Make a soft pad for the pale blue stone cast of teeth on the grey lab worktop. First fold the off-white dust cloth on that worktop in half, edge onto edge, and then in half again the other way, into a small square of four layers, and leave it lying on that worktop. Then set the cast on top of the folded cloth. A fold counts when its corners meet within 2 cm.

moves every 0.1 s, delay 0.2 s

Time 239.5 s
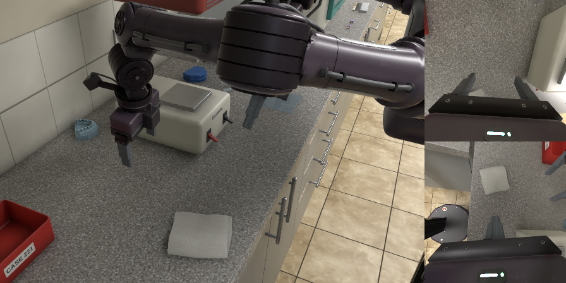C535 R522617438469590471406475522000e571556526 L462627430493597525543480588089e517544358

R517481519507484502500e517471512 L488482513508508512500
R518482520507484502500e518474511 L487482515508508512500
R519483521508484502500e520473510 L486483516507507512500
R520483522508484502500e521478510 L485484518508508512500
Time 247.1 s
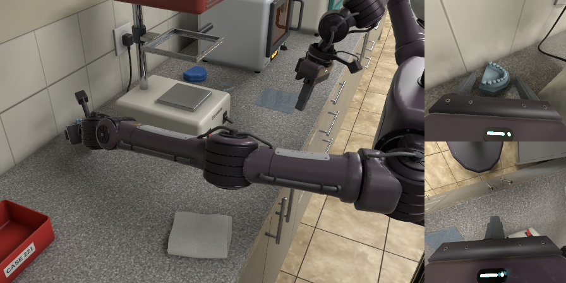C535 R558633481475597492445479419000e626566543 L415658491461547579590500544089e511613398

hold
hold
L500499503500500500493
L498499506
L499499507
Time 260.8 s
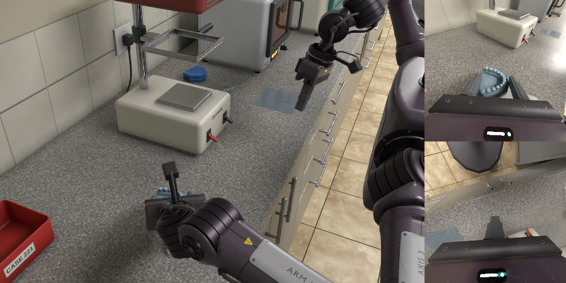C535 R558633480475597492445479419000e625566543 L485647408486548587599500516062e563622312

L524505484500505500500
L518503488500504500500
L510501494
L504500499
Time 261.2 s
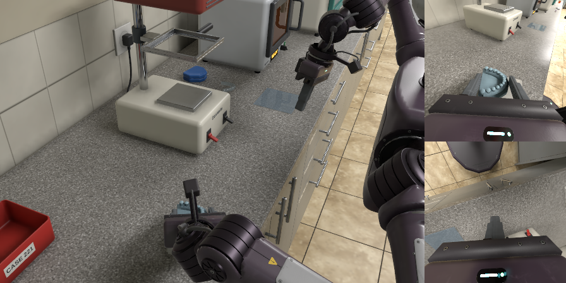C535 R558633480475597492445479419000e625566543 L494649401492548587600501508062e571625310

hold
L501499500
L501500500
L501506500
L501512500499500499500
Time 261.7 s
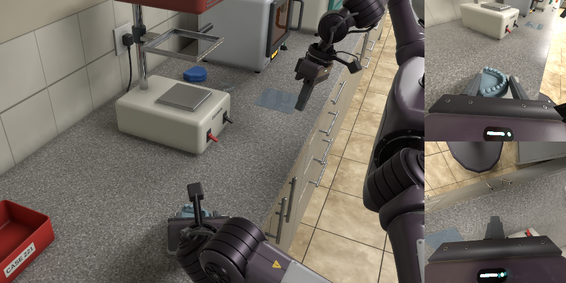C535 R558633480476597492445479419000e625566543 L495650400493548587600500508062e571625310

L501511499
L501508500e499503501
L501506500
L501505500
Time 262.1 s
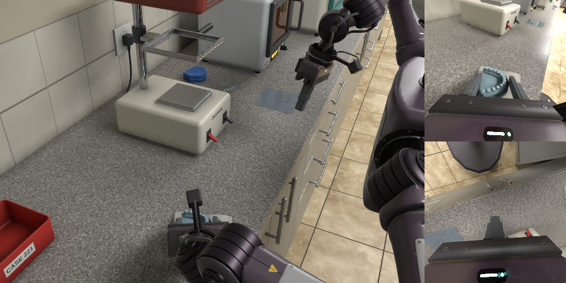C535 R558633480475597492445479419000e625566543 L495654400494549587600499508062e571625310

hold
hold
hold
L501499500500500500500
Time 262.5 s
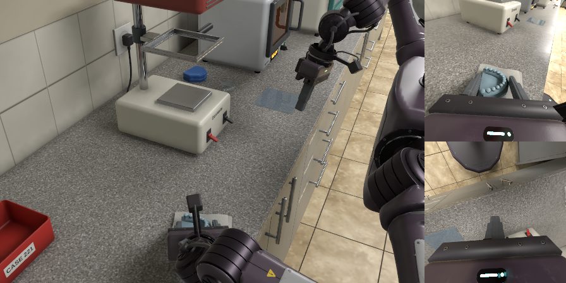C535 R558633480475597492445479419000e625566543 L495656400493549587600500507062e571625310

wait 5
L501499500
hold
L501499500500500500520
hold
hold
hold
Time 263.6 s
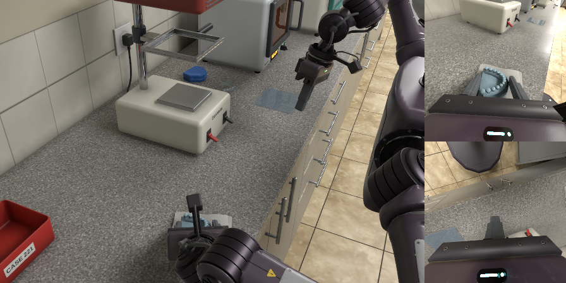C535 R558633480475597492445479419000e625566543 L495656400493549587600500507062e571625310

hold
L502493500
L502484500
L501477499
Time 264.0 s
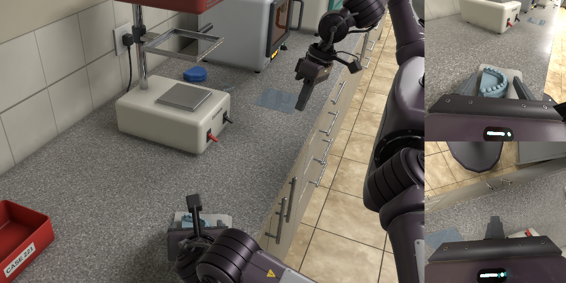C535 R558633480475597492445479419000e625566543 L495656400493549587600500507082e571625310

L501474497
L498469495
L495464492
L493461489e485495503
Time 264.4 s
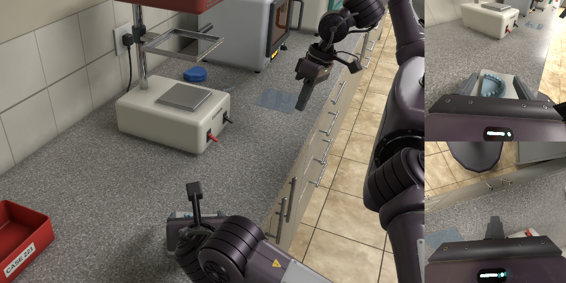C535 R558633480475597492445479419000e625566543 L495646398493549587600500508082e570624310

L492459487e481492503
L492463489e482490504
L494471492e486489503
L497482495
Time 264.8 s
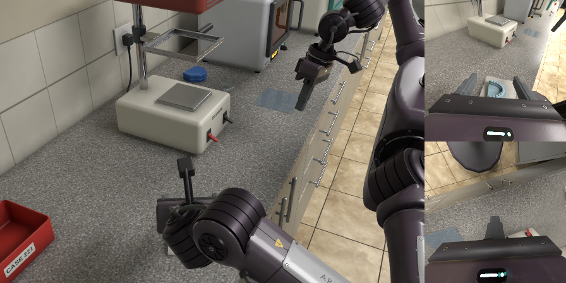C535 R558633480475597492445479419000e625566543 L491629393493549587600500508082e563621311

hold
hold
hold
hold
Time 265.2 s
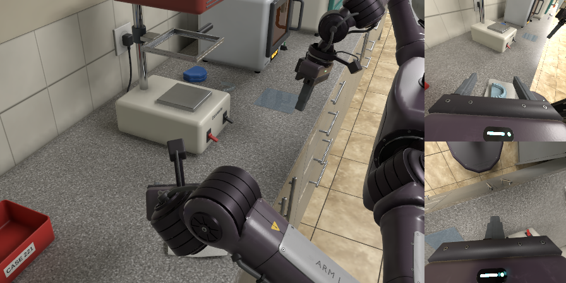C535 R558633480475597492445479419000e625566543 L489623391493549587600500507082e561619312

hold
hold
hold
hold
